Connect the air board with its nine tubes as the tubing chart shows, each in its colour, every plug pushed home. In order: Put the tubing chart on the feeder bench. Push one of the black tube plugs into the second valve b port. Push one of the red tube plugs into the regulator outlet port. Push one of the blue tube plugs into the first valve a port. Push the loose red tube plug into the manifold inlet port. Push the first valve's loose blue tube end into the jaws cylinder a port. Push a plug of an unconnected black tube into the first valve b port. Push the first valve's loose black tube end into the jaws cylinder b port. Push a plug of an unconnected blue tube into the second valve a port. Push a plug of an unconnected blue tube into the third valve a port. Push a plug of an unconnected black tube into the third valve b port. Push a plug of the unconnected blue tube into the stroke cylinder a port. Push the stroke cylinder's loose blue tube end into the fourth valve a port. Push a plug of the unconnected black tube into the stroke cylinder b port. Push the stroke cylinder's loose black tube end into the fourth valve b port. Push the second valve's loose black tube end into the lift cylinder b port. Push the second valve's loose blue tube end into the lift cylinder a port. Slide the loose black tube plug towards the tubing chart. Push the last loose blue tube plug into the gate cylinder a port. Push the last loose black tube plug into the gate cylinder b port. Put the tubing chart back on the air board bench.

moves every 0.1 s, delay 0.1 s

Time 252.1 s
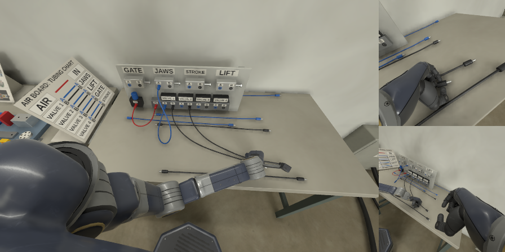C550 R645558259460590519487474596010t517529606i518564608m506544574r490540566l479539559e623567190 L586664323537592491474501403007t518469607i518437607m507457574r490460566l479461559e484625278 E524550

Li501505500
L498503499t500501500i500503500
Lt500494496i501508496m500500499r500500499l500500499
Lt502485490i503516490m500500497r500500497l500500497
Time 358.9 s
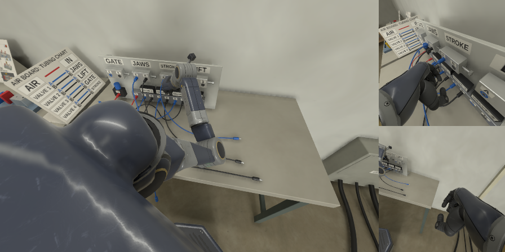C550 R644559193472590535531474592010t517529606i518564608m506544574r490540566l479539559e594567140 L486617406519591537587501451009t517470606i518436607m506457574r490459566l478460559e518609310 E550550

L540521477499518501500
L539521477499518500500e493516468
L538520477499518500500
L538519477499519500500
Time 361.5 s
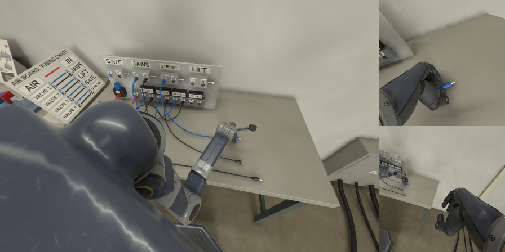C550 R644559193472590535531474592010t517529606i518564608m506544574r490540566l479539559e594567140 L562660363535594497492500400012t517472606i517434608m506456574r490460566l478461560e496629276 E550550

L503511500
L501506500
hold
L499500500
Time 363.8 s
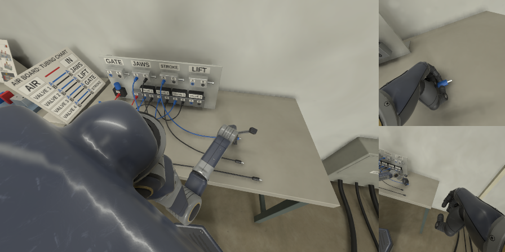C550 R644559193472590535531474592010t517529606i518564608m506544574r490540566l479539559e594567140 L564665363535593497492500400001t518465605i519442606m507456570r490460563l479461556e496629276 E550550

L497485501500500494500t501491496m500500497r500500497l500500498
L493474504499497494500m500500497l500500498
L486464510499491497500e512497500
L480458515500487500500i500510494m500500497r499499498l500499498e521494502
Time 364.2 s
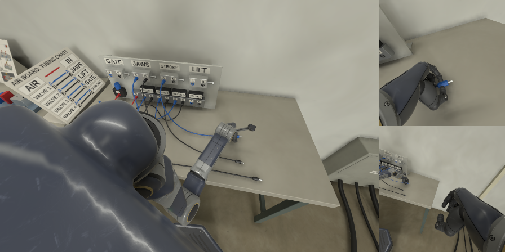C550 R644559193472590535531474592010t517529606i518564608m506544574r490540566l479539559e594567140 L563660363540591497493500400002t517466606i520442608m507456567r491460560l479461554e496630276 E550550

L477457519500485502500t502490495i501511494
L474460521499483502500t502487493i502512492m500499498
L471465520500482502500t502485491i503514491r500499498l500499499
L470471519500482501500t502483490i501516489m500499499
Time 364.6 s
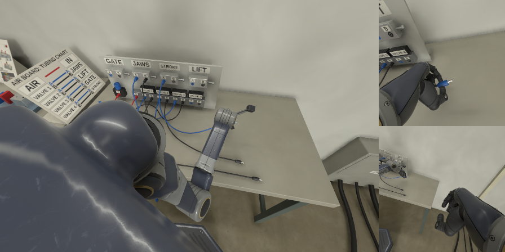C550 R644559193472590535531474592010t517529606i518564608m506544574r490540566l479539559e594567140 L553640372540591506517500401002t518466606i520442608m507456564r490459558l479460552e506626278 E550550

L469477518500481501500t503481489i501518488r500499499l500499499
L468484517500481500500t503482490i502517489r500498499
L468489515501482500500t503486493i501514492l500499499
L468493514501482500500t503490495i501510495m500499499
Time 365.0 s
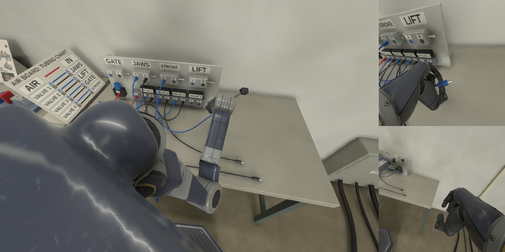C550 R644559193472590535531474592010t517529606i518564608m506544574r490540566l479539559e594567140 L540630380536592517544500410001t517465605i520443607m507455563r490458556l478459551e513622282 E550550

L469496514501482499500t502492496i500509496
L469499514501482499500t502491496i500509495
L470502513502481499500
L470505513502481499500
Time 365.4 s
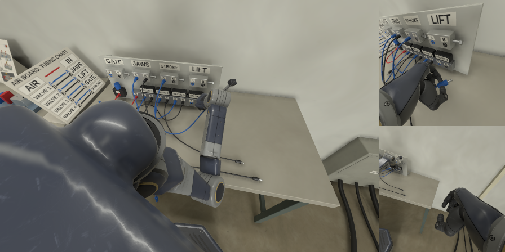C550 R644559193472590535531474592010t517529606i518564608m506544574r490540566l479539559e594567140 L526628387530591528567500426003t518466606i518442608m507454562r490457556l478458550e516620285 E550550

L470506512501482498500
L472511512501482498500
L474517512502482499500
L476523511502481500500
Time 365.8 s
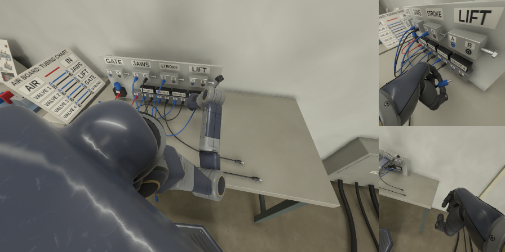C550 R644559193472590535531474592010t517529606i518564608m506544574r490540566l479539559e594567140 L513631393523590538586500448003t518466606i519442608m507454562r490457556l478458550e517619289 E550550

L478530510502481499500
L482533513503484499500
L487531518502487500500
L494524521501492500500t502490495i502510494m500501501l500500501
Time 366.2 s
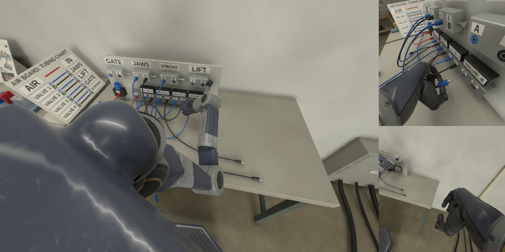C550 R644559193472590535531474592010t517529606i518564608m506544574r490540566l479539559e594567140 L504644399513588546596500474003t518466606i519442608m507454562r490457556l478458550e516619292 E550550

L500515522501497499500t502487493i502512492
L501508516t502485492i502514491
L500502507500500500500t502483490i502516489
L499500501t502484491i501515490
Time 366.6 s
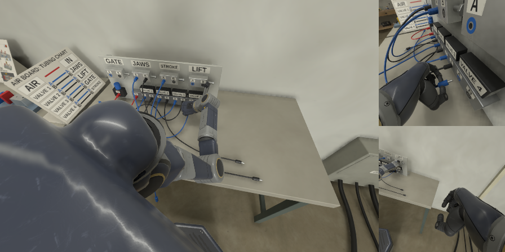C550 R644559193472590535531474592010t517529606i518564608m506544574r490540566l479539559e594567140 L503651407510587548598500481002t518466606i521443607m507455563r490457556l478458551e517616300 E550550

Lt502489494i500511493m500499499l500500499
Lt502492496i501509495
Li502509496
Ll501500500
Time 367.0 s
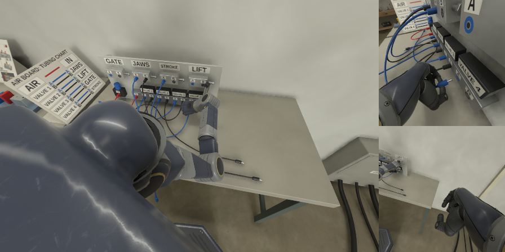C550 R644559193472590535531474592010t517529606i518564608m506544574r490540566l479539559e594567140 L503651408509587548598500481002t518466605i518442607m507454562r490457556l477458550e517616300 E550550

hold
hold
hold
hold
L499503506
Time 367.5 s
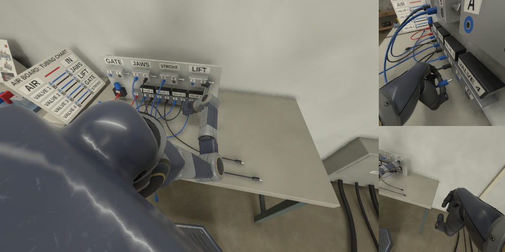C550 R644559193472590535531474592010t517529606i518564608m506544574r490540566l479539559e594567140 L503652408509587548598500481003t519466606i519442608m507454562r490457556l478458550e517616300 E550550

L499506512
L499504510
L498501505
L499499503
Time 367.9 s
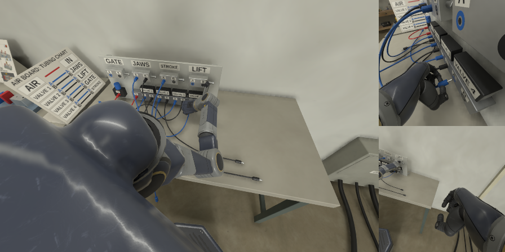C550 R644559193472590535531474592010t517529606i518564608m506544574r490540566l479539559e594567140 L503653411509588547598500481003t519466606i519442608m507454562r490457556l478458550e517614303 E550550

L500499503
L500500503
L499500503
L499498502
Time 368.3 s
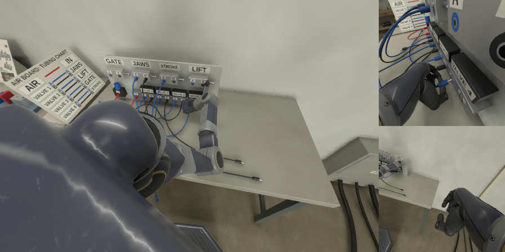C550 R644559193472590535531474592010t517529606i518564608m506544574r490540566l479539559e594567140 L503653413509587548598500481003t519466606i519442608m507454562r490457556l478458550e517613305 E550550

L500496503t501490496i501511494m500501501
L500495503t502488495i502513492e505495503
L500495503t502486493i503515491
Lt503483491i504516489
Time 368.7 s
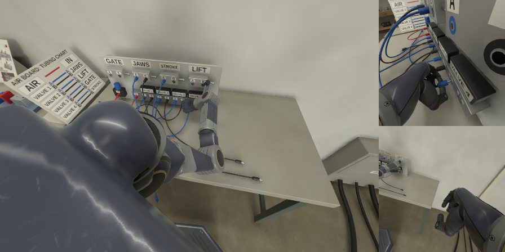C550 R644559193472590535531474592010t517529606i518564608m506544574r490540566l479539559e594567140 L503652413509588547598500481002t518466606i518442608m507455563r490457556l478458550e518612306 E550550

Lt503482489i503518487
Lt503480488i504520486
hold
L500498502
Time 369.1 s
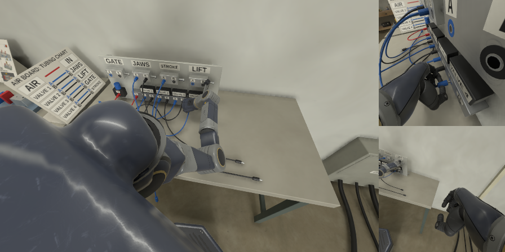C550 R644559193472590535531474592010t517529606i518564608m506544574r490540566l479539559e594567140 L504652414509588547598500481001t518465606i518442607m507455563r490457556l478458550e518612306 E550550

L500498504
L501498507501499500500
L501498508
L502496508
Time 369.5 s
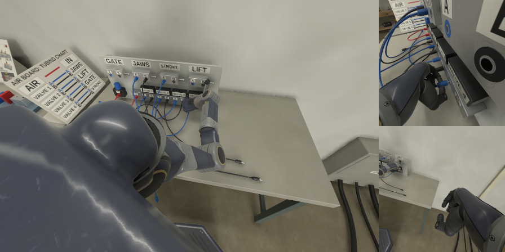C550 R644559193472590535531474592010t517529606i518564608m506544574r490540566l479539559e594567140 L504652415508588547598500482001t517465605i518442607m507455563r490457556l478458550e518611307 E550550

L502496509
L502496510
L502497510
hold
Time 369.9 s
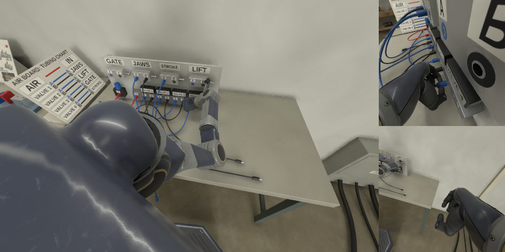C550 R644559193472589535531474592010t517529606i518564608m506544574r490540566l479539559e595567141 L504652416508588547599500483001t515465605i518442607m507455563r490457556l478458550e518610310 E550550

L502498509
L503498510
L503497509
L504497508
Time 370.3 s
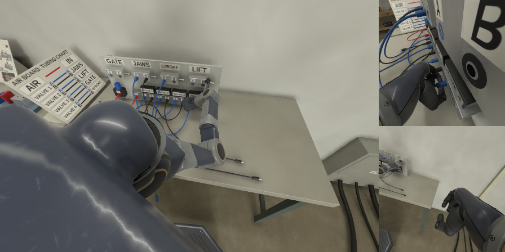C550 R644559193472590535531474592010t517529606i518564608m506544574r490540566l479539559e595567141 L504652417508588548599500483001t515465605i518442607m507455563r490457556l478458550e518610311 E550550

L503496507
L502496507
L500498503
L499500499
L499500499
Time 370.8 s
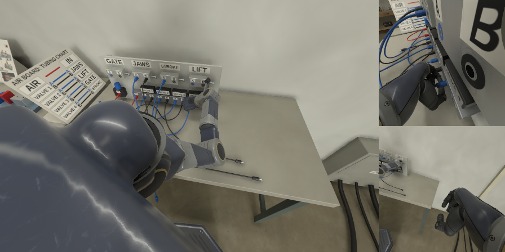C550 R645559193472590535531474592010t517529606i518564608m506544574r490540566l479539559e595567141 L504652417508587548599500483001t515465605i518442607m507455563r490457556l478458550e518610310 E550550

hold
L499499500
hold
Lt503485492i504516491
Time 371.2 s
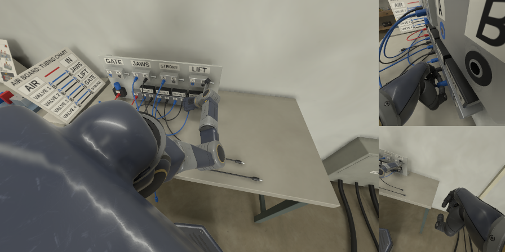C550 R644559193472590535531474592010t517529606i518564608m506544574r490540566l479539559e594567140 L504652416508587548598500482001t516465605i518442607m507455563r490457556l478458550e518611308 E550550

Lt501494497i501506497
Lt500501500i500499500
Lt500502500i500498500
Lt500504501i500498500
Lt500504500i500497499
Lt500504500
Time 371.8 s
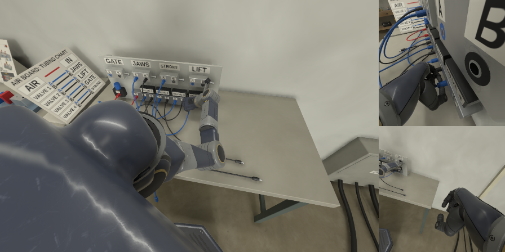C550 R644559193472590535531474592010t517529606i518564608m506544574r490540566l479539559e594567140 L504651416509587548598500482005t516468606i518440608m507455563r490457556l478458550e518611308 E550550

Lt500501499i499497499
Lt501500500i499498500m500501505r500501502l500501501
Lm500501506r500502506l501502505
L498499498i500499501m500500506r500502504l501503505
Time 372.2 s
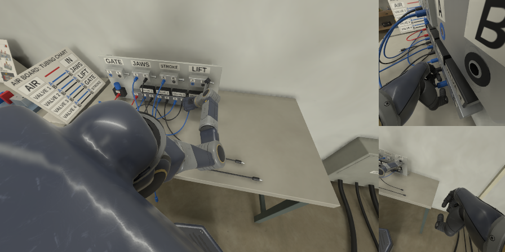C550 R644559193472590535531474592010t517529606i518564608m506544574r490540566l479539559e594567140 L504651416509587548598500482010t516470606i518436607m507456564r490457556l478458550e518611308 E550550

L497490493m500500506r500502507l501502506
L497480487t501500500m500500505l500500503
L501477479499504500500m500501504r500501505l500500503
L507480471499509500500r500500502
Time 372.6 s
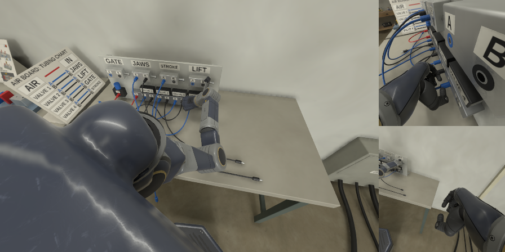C550 R644559192472590535531474592010t517529606i518564608m506544574r490540566l479539559e594567140 L504648414509587548598500482009t517470606i518436608m507456571r490459562l479461556e519612305 E550550

L514489466499513501500r500500502l500500502
L520499464499515501500r500500501
L523504463499517501500e485518462
L523505463499517501500
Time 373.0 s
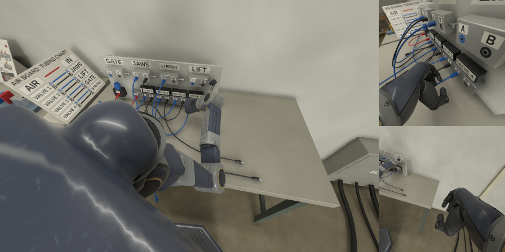C550 R644559193472590535531474592010t517529606i518564608m506544574r490540566l479539559e594567140 L510642399516588545593501464009t517470606i518435608m507457574r490460566l478461559e516619291 E550550

L523504464499517501500
L523504464499518501500
L524504464498518501500
L524504464498517501500
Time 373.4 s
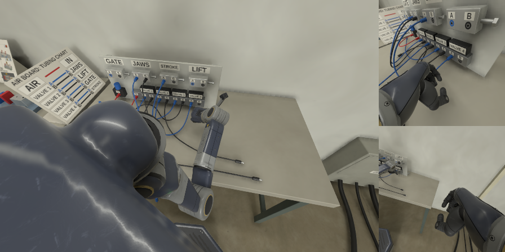C550 R644559193472590535531474592010t517529606i518564608m506544574r490540566l479539559e594567140 L521644382526589539580503440009t517470606i518435608m507457574r490460566l478461559e504627276 E550550

L524504464499517501500
L523505464498518501500
L523506463498518501500
L523506462499517501500
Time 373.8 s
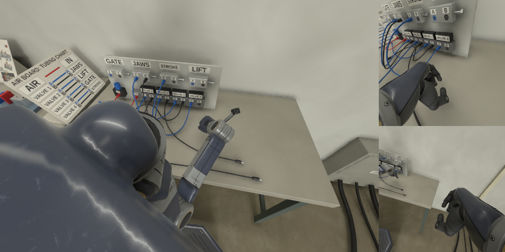C550 R644559193472590535531474592010t517529606i518564608m506544574r490540566l479539559e594567140 L533645365533590529561503421009t517470606i518435608m507457574r490460566l478461559e488631271 E550550

L523505463499517501500
L523505464498518501500
L524504464498518501500
L524503464498517501500
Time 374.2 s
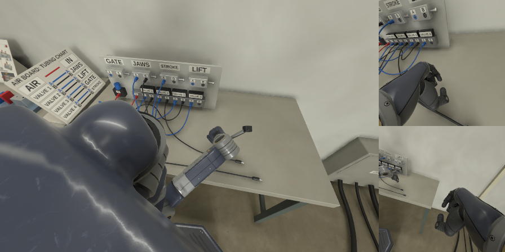C550 R644559193472590535531474592010t517529606i518564608m506544574r490540566l479539559e595567140 L544648348537591518538503407009t517470606i518435608m507457574r490460566l478461559e474632273 E550550

L524503464499517501500
L524504463499518501500
L523504463498518501500
L523504465499517500500
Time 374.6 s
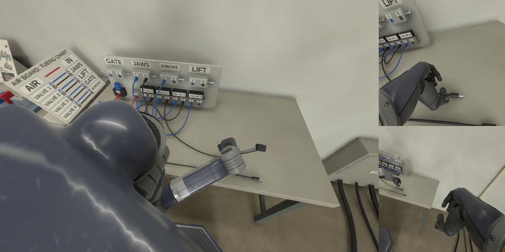C550 R644559193472590535531474592010t517529606i518564608m506544574r490540566l479539559e594567140 L555649331539592506511502401009t517470606i518435608m507457574r490460566l478461559e469632275 E550550

L523503466499517500500
L522503467499516501500
L519502472499513501500
L513501480499510500500
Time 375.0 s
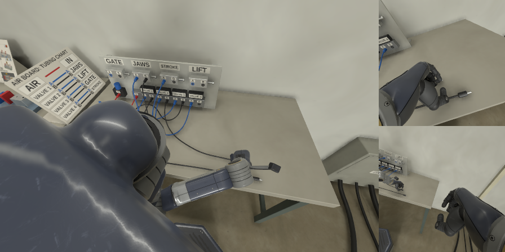C550 R644559193472590535531474592010t517529606i518564608m506544574r490540566l479539559e594567140 L566651315538592495485501401009t517470606i518435608m507457574r490460566l478461559e470632276 E550550

L506500489499506500500
hold
hold
hold
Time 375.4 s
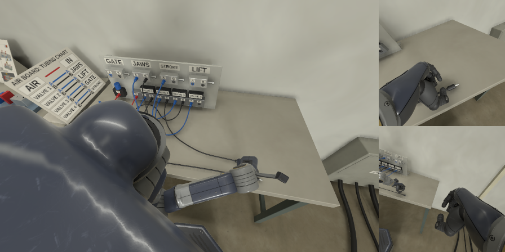C550 R644559193472590535531474592010t517529606i518564608m506544574r490540566l479539559e594567140 L570651309536593490476500403009t517470606i518435608m507457574r490460566l478461559e472632275 E550550

hold
hold
L503512499t500502501i500498500
L507524499501499500500
L507525499t500502500
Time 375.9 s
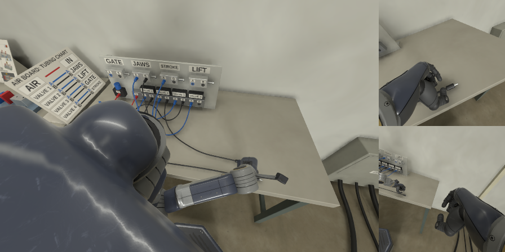C550 R644559193472590535531474592010t517529606i518564608m506544574r490540566l479539559e594567140 L571655309536593491476500403010t517471606i518435608m507457574r490460566l478461559e472632275 E550550

L506520498
L504516498
L503512499
L501506499
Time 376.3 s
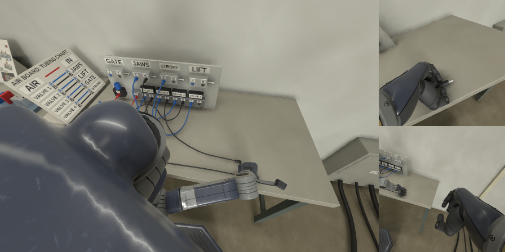C550 R644559193472590535531474592010t517529606i518564608m506544574r490540566l479539559e594567140 L574664308536593492477500403012t518473606i518433608m507457574r490460566l478461559e472632275 E550550

hold
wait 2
L499501501t500495500i500505500
L499502501
Li500505500
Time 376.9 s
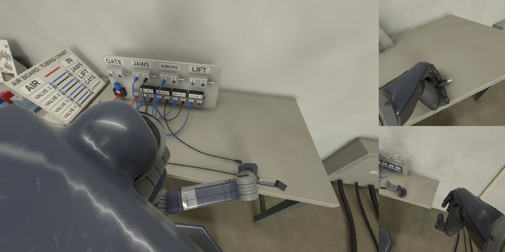C550 R644559193472590535531474592010t517529606i518564608m506544574r490540566l479539559e594567140 L575665308536593492477500403011t518472606i518434608m507457574r490460566l478461559e472632275 E550550

Li501505500
Li501505500
Lt499499500
Lt500499499i500503498r500500499
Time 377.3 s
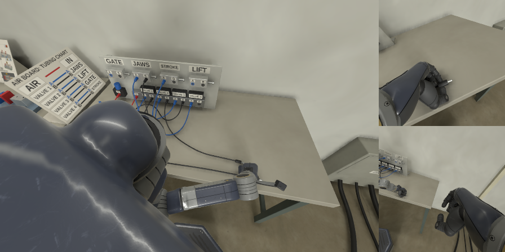C550 R644559193472590535531474592010t517529606i518564608m506544574r490540566l479539559e595567140 L575665308536593492477500403004t518468606i519440608m507457574r490460566l478461559e473632275 E550550

Lt501489495i502510494m500500498r500500497l501500498
L498501500t502482490i503517489m500500497
L498498500500500499500t502480489i504518488m500500497r500500497l501500497
L498490501499500496500t502481490i503518489m500500497r500500497
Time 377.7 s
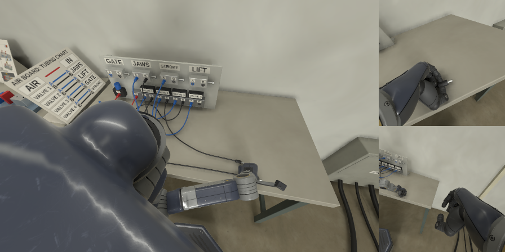C550 R644559193472590535531474592010t517529606i518564608m506544574r490540566l479539559e594567140 L575665308536593492477500403002t518467605i519442607m507457573r490460565l479461558e472632275 E550550

L499479501498499492500t501485493i502514493m500500497r500500497l501500498
L502466501499498493500t501490496i502510496m500500497r500500497l500500498
L504456500499496495500t501491496i502509496m500500497r500500497l500500498
L505450500499495496500m500500497l500500498
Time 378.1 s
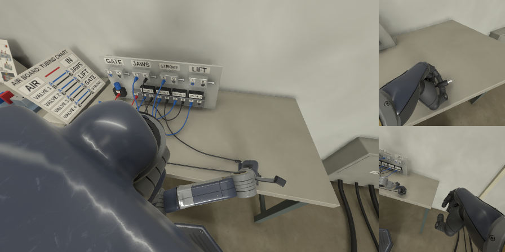C550 R644559193472590535531474592010t517529606i518564608m506544574r490540566l479539559e594567140 L575656309544589491478501402001t518466605i519442608m507457568r490460561l479460555e471632275 E550550

L506448501499495496500i501510494m500500497r500499497l500499498e531499485
L506448501500496496500t502489495i501512493m500500497l500499498
L506448499500497496500t502487493i502514491m500499498l500499498
L505447501499497495500i502513492m500499498r499499499
